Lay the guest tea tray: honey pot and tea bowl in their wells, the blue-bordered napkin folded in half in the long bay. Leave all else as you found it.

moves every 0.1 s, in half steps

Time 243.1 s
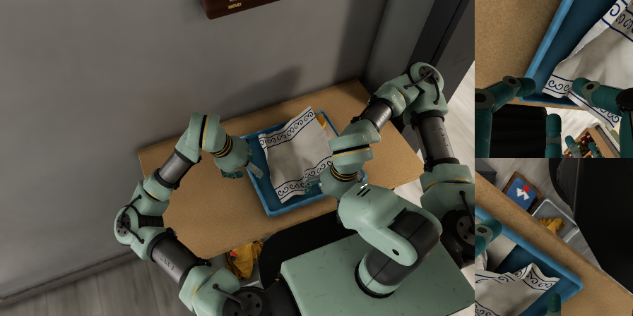C557 R551723355500600500415500447116t500434647i557533647m443533647e599672404 L497719379539591515513478597044t500530647i526485647m474485646e433708333

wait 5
L502498499
hold
hold
L511498496498496501500
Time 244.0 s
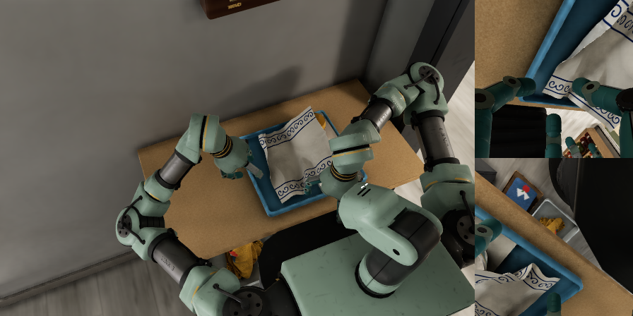C557 R551723355500600500415500447116t500434647i557533647m443533647e599672404 L497720379539591515513478597044t500530647i526485647m474485646e433709333

L522502491496492501500t500499500
L538506487494488502500
L549510487493484503500i499500500m500501500
L555512487491482505500m501501500e524494529
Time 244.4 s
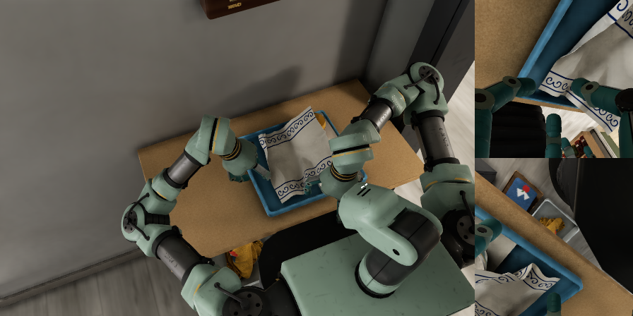C557 R551723355500600500415500447116t500434647i557533647m443533647e599672404 L502721378538591515507481598043t500529647i526485647m474485646e436710336

L555516487491480505500
L553518488491480505500e524488527
L549520489491480505500t500499500i499501500
L546520491493480505500
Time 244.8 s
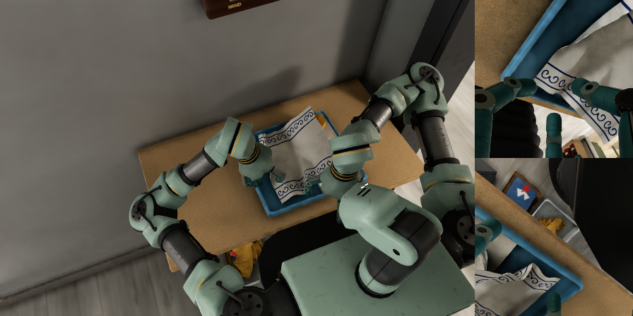C557 R551723355500600500415500447116t500434647i557533647m443533647e599672404 L511725376532594514495487599042t500529647i525485647m475486646e440708341

L542522492493482505500e526498522
L541524495493482503500e521496520
L538524498493482503500
L534526500494480502500e522498517
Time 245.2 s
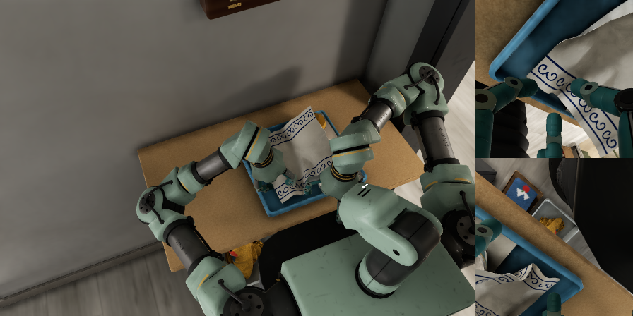C557 R551723355500600500415500447116t500434647i557533647m443533647e599673404 L517728375529595514487490599041t500528647i524486646m475486646e445708344

L531526503494480502500
L528530506495478504500e520504514
L527534509495478504500
L526540511495478504500e521508511
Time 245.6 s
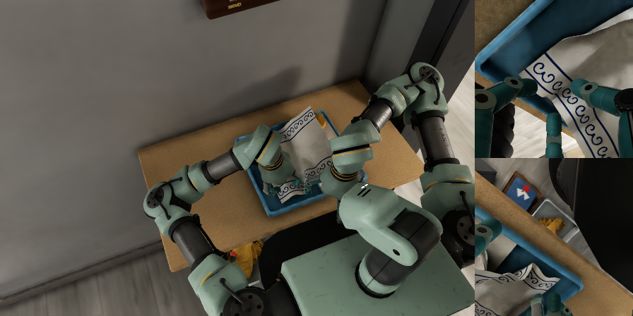C557 R551723355500600500415500447116t500434647i557533647m443533647e599672404 L522734376525596514473493596041t500528647i524486646m475486646e448708347

L524544512494478502500
L518544508496482501500e512512504
L512544504498488501500
L507538502e496508495
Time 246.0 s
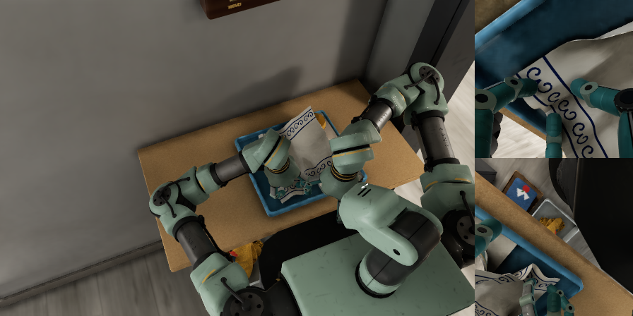C557 R551723355500600500415500447116t500434647i557533647m443533647e599673404 L525742378523596514464495593041t500528647i524486646m475486646e451710348

L503530501
hold
L499508498
L501500497
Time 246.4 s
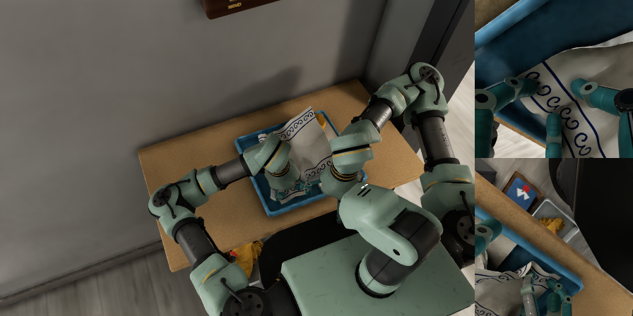C557 R551723355500600500415500447116t500434647i557533647m443533647e599672404 L525745378523596514464495593041t500528647i524486646m475486646e451711347

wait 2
L499500498i501500500
L499502498
L499504498
L501506497
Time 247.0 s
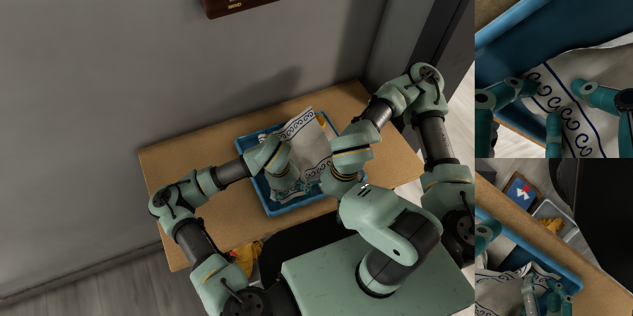C557 R551723355500600500415500447116t500434647i557533647m443533647e599672404 L525745378523596514464495593040t500528647i524486646m475486646e450712347

Li501499501
hold
Li502499502
L502504499i503498502
L502504499499500503500
L503506501497498508500
L504506500496498512500i504498503
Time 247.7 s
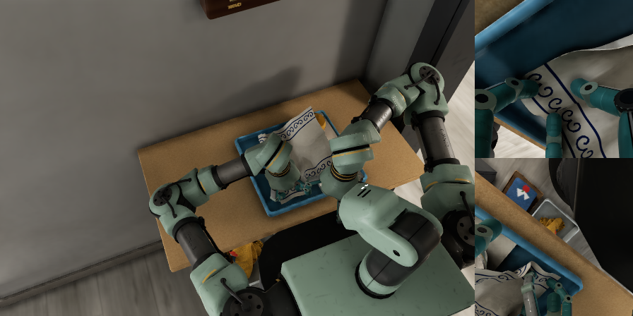C557 R551723355500600500415500447116t500434647i557533647m443533647e600673404 L525746378520597513464495593040t500528647i522486645m475486646e451711348

L507506502495500515500i505497503
L507506502496500517500t500501500i506497503m499499500
L507506502494500517500i507497503
L507506502494500517500t500503500i508496503m498499500
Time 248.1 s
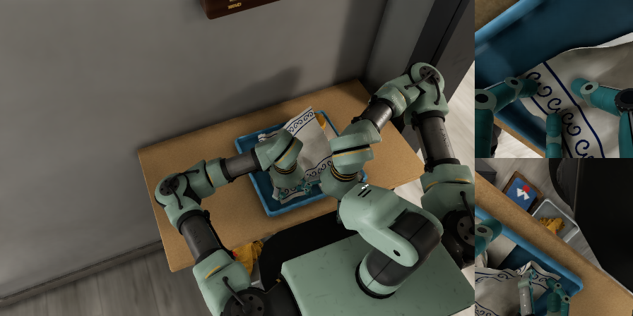C557 R551723355500600500415500447116t500434647i557533647m443533647e600673404 L526746378511599510464495593041t500529647i524486646m474485646e455706352

L505504502493500516500t500502500i509496502
L505504502494500513500t500504500i511494502m497498500
L505504502496500512500i511494502
L505504502497500510500t500505500i514493501m495497500
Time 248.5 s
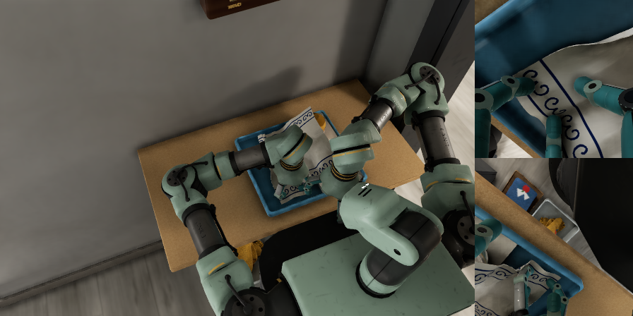C557 R551723355500600500415500447116t500434647i557533647m443533647e600673404 L527746379503600507465495593049t500533647i527484647m472484646e459702355

L505504502498500507500i514493501
L504504505498500505500t500506500i516492501m495497500
L505504502t500504500i515492501
L503504503499500503500t500506500i517491501m495497500
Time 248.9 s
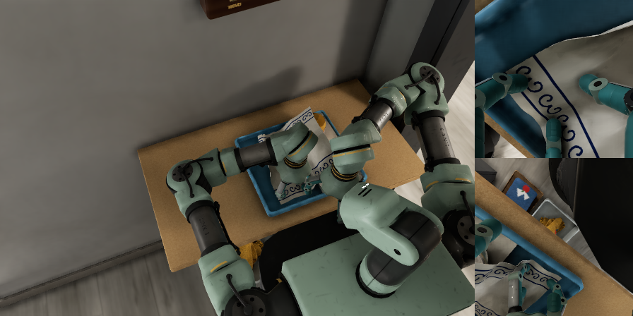C557 R551723355500600500415500447116t500434647i557533647m443533647e599672404 L528746381500600506465495593061t500539647i534480646m467481647e462700357

L503504503
L503504503t500506500i518490500m494497500
L503504503i517491500m494497500
L503504503t500506500i519490499m491496500
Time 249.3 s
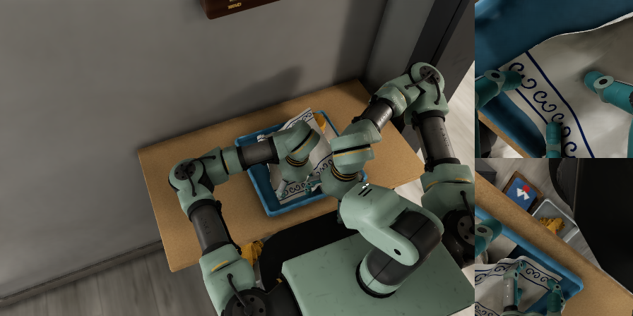C557 R551723355500600500415500447116t500434647i557533647m443533647e599672404 L529746382499600505465495593074t500545647i540477646m463478646e464700358

L503504501m492496500
L503504501t500506500i519490499m490495500
L503504501t500504500m491496500
L505504502t500505500i517491499m489495500
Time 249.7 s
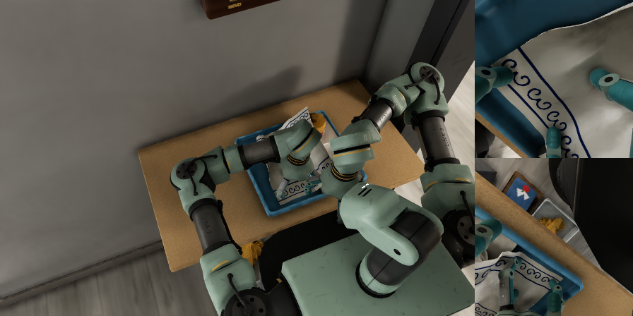C557 R551723355500600500415500447116t500434647i557533647m443533647e599672404 L530747383499600505465495593089t500550647i548473645m455474646e464699358

L503504503m491496500
L503504501t500505500i516491499m491496500
L503504501i514492499m492496500
L502504499t500504500i514492499m492496499
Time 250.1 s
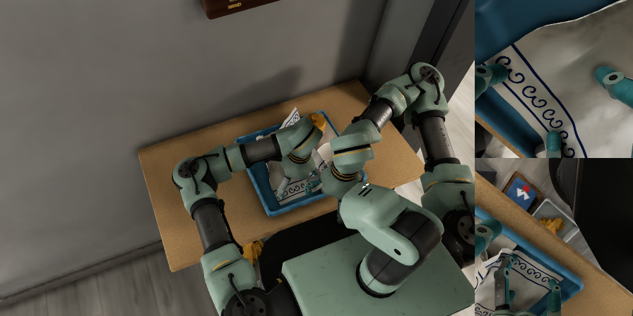C557 R551723355500600500415500447116t500434647i557533647m443533647e599672404 L530746384499600505465495594100t500555647i552470646m450470647e466699359

L502504499m493497499
hold
L501504497i511494499
Li510495499m494500500
